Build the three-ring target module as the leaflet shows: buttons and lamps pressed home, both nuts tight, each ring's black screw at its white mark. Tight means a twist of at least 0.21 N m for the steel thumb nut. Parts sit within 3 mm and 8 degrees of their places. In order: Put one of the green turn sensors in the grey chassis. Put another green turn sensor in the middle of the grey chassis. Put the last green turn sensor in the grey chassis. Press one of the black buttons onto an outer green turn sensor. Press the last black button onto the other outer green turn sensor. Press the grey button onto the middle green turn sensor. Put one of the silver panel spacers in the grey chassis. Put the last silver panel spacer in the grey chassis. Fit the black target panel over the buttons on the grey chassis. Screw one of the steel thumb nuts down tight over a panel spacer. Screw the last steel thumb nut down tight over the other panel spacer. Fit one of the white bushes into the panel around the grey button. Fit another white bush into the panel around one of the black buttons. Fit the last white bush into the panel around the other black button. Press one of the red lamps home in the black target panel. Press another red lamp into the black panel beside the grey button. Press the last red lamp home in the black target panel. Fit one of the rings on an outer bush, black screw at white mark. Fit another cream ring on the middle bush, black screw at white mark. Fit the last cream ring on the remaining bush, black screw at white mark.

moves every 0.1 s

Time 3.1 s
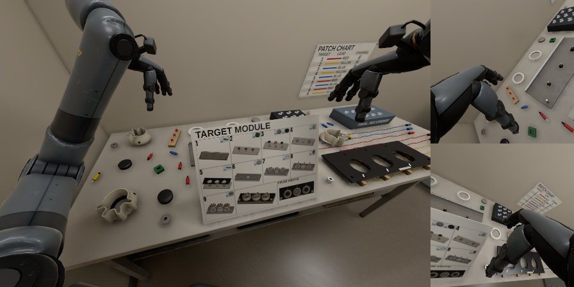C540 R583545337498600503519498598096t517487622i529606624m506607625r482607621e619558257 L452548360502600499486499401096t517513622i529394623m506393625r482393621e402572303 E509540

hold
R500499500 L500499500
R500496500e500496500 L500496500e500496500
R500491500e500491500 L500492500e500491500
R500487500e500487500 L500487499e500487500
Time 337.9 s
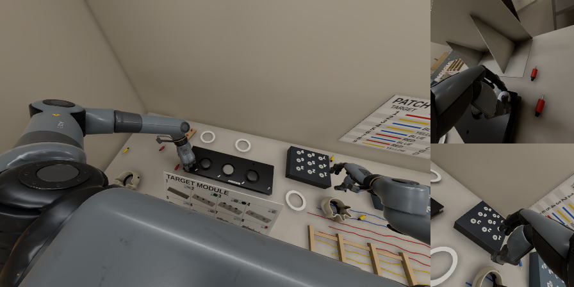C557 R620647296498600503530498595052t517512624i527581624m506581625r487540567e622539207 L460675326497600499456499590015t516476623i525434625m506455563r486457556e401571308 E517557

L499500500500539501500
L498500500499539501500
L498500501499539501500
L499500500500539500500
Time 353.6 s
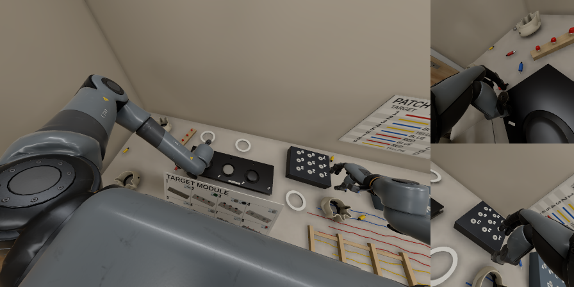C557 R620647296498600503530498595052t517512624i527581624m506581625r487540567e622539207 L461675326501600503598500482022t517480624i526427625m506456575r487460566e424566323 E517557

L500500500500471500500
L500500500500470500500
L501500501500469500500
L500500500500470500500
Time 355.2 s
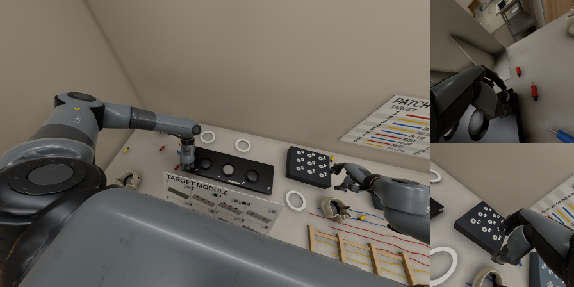C557 R620647296498600503530498595052t517512624i527581624m506581625r487540567e622539207 L460675327495600500489499599022t517480624i526427625m506456575r487460566e410571315 E517557

L499500500500470500500
L499500500500470500500
L500500499500470499500
L500500499500470499500
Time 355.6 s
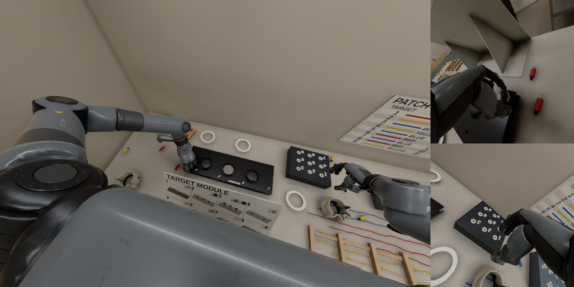C557 R620647296498600503530498595052t517512624i527581624m506581625r487540567e622539207 L460675327495600498451499587022t517480624i526427625m506456575r487460566e402570309 E517557

L500500500501470500500
L500500500501470500500
L500500499500471499500
L500500499500470499500
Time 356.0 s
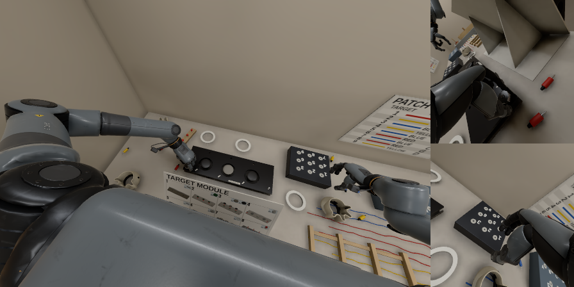C557 R620647296498600503530498595052t517512624i527581624m506581625r487540567e622539207 L460675327497600497414499551022t517480624i526427625m506456575r487460566e395567304 E517557

L500500500501475500500
L499499500501487500500
hold
hold
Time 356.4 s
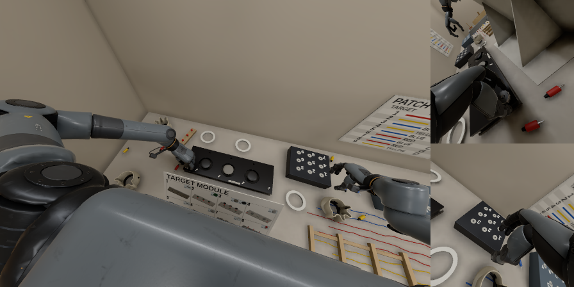C557 R620647296498600503530498595052t517512624i527581624m506581625r487540567e622539207 L460675326497600497406498535022t517480624i526427625m506456575r487460566e392565301 E517557

hold
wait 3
L501500499t500495500i499504500
Lt500494500
Li499504500
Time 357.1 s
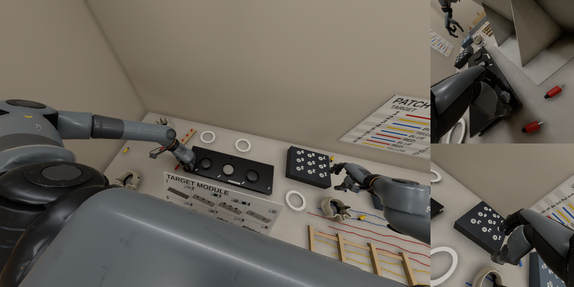C557 R620647296498600503530498595052t517512624i527581624m506581625r487540567e622539207 L460675326497600497406498535017t517477624i526430625m506456575r487460566e392565301 E517557

Lt500499500i499505500
L500500500
Lt500498500i500501500
Lt501494499i500504499m500500499r500500499
Lt501491498i500506498m500500497r500500497
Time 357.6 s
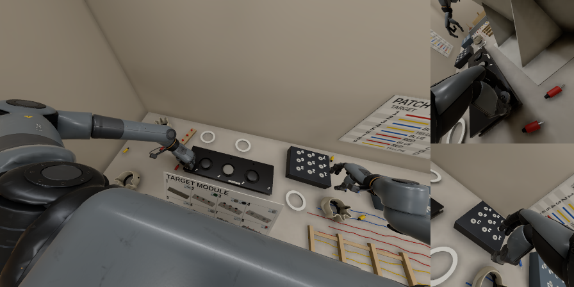C557 R620647296498600503530498595052t517512624i527581624m506581625r487540567e622539207 L460675326497600497406498535015t517476624i525433625m506456574r487460566e392565301 E517557

hold
Lt501491498i500507498m500500497r500500497
Lm500500497r500500497
Lm500500497
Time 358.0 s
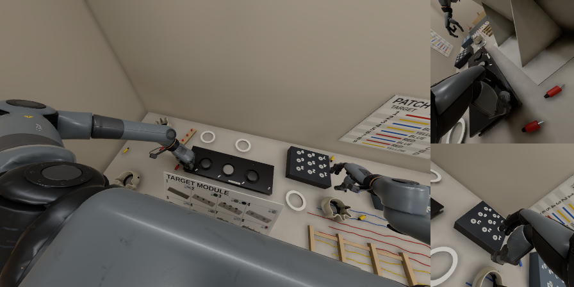C557 R620647296498600503530498595052t517512624i527581624m506581625r487540567e622539207 L460675326497600497406498535014t517475624i525433625m506456570r487460562e392565301 E517557

Lt501491498m500500497r500500497
Li500508498m500500497r500500497
Lm500500497
Lm500500497r500499498
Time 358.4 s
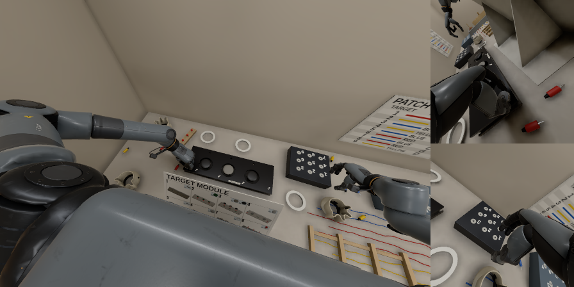C557 R620647296498600503530498595052t517512624i527581624m506581625r487540567e622539207 L460675326497600497406499535014t517475624i525433625m506456566r487459559e392565301 E517557

hold
Lm500499498r500499498
hold
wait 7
L500500500500505500500
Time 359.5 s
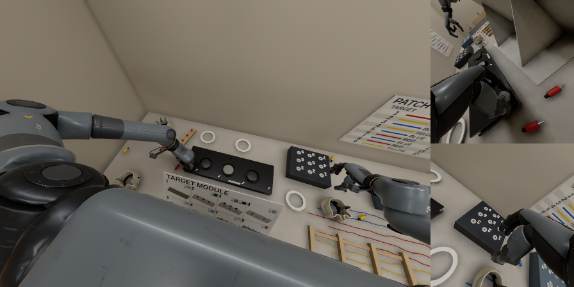C557 R620647296498600503530498595052t517512624i527581624m506581625r487540567e622539207 L460675326497600497407499536014t517475624i525433625m506455564r487458557e392565301 E517557

L500500500500518500500
L500500500499528500500
L500500501499532500500
L500500501500535500500
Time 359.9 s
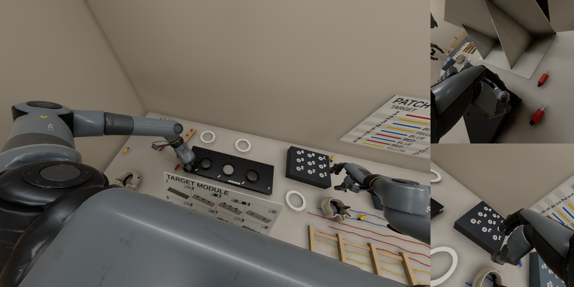C557 R620647296498600503530498595052t517512624i527581624m506581625r487540567e622539207 L460675326497600498430499571014t517475623i525433625m506455564r487458557e396569304 E517557

L500500500500537500500
L500500500500539501500
L500500500500540501500
L500500501500539501500
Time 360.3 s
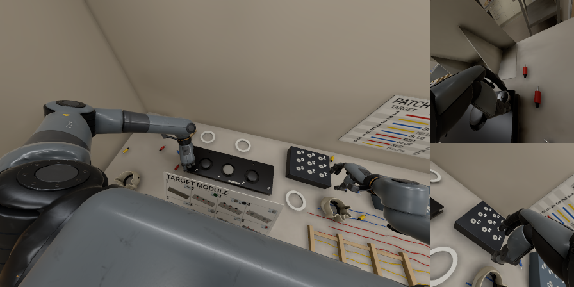C557 R620647296498600503530498595052t517512624i527581624m506581625r487540567e622539207 L460675327496600500481500598014t517474623i525433625m506455564r487458557e405573310 E517557

L499500500500539501500
L499500500500539500500
L499500500500540500500
L500500500500539501500
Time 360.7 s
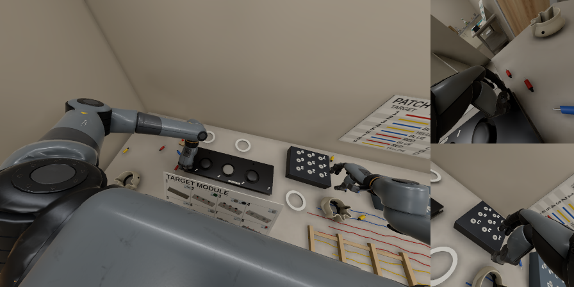C557 R620647296498600503530498595052t517512624i527581624m506581625r487540567e622539207 L460675327497600502540500592014t516474623i525433625m506455564r487458557e412575314 E517557

L500500500500539501500
L500500500500539500500
L500500500500539500500
L499500500500539501500
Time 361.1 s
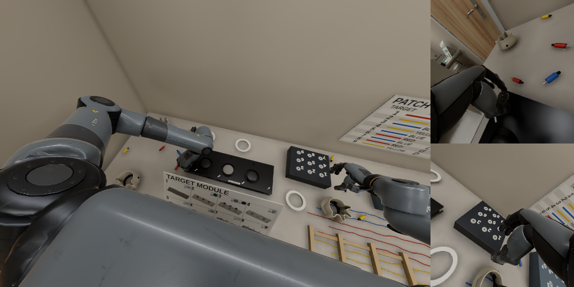C557 R620647296498600503530498595052t517512624i527581624m506581625r487540567e622539207 L461675326498600503585500552014t516474623i525433625m506455564r487458557e417576317 E517557

L499500500500538501500
L500500500500538500500
L500500500500532500500
L499500500500522500500
